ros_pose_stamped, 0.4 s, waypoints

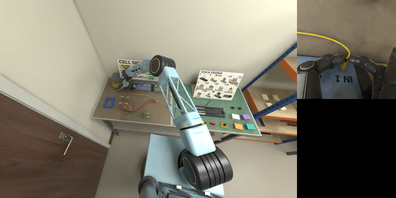R 720 565 41, 6 12 -99, -21 97 11, 9, tips 0 -17 157, 30 120 161, 0 15 159, -30 122 160. Camera 8 216 1009, 54 9 -84, 17 -98 0
pose: {position: {x: 0.7195, y: 0.5650, z: 0.0408}, orientation: {x: -0.104, y: 0.992, z: 0.057, w: 0.038}}
gripper: {position: 0.0087}
thumb: {thumb_x: 0.0000, thumb_y: -0.0171, thumb_z: 0.1566}
index: {index_x: 0.0303, index_y: 0.1200, index_z: 0.1611}
middle: {middle_x: 0.0000, middle_y: 0.0150, middle_z: 0.1592}
ring: {ring_x: -0.0303, ring_y: 0.1215, ring_z: 0.1595}

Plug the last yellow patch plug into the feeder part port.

pose: {position: {x: 0.7138, y: 0.5646, z: 0.0509}, orientation: {x: -0.106, y: 0.992, z: 0.057, w: 0.037}}
gripper: {position: 0.0229}
thumb: {thumb_x: 0.0000, thumb_y: -0.0248, thumb_z: 0.1578}
index: {index_x: 0.0303, index_y: 0.1240, index_z: 0.1567}
middle: {middle_x: 0.0000, middle_y: 0.0227, middle_z: 0.1600}
ring: {ring_x: -0.0303, ring_y: 0.1240, ring_z: 0.1572}
